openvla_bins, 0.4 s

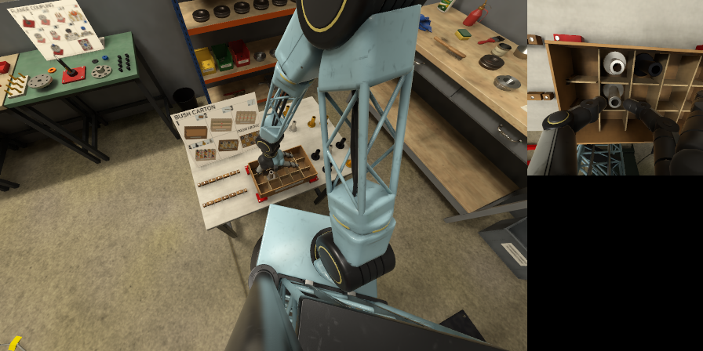R 39 -24 896, 6 40 91, 93 -36 10, 27, tips 0 -27 175, 30 126 156, 0 24 177, -30 126 155. Base. Head 13 65. Camera 886, 0 -43 -90

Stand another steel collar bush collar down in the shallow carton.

141 89 112 143 133 152 54 128 127 128 128 127 129 128 130 129 128 127 129 128 128 128 128 128
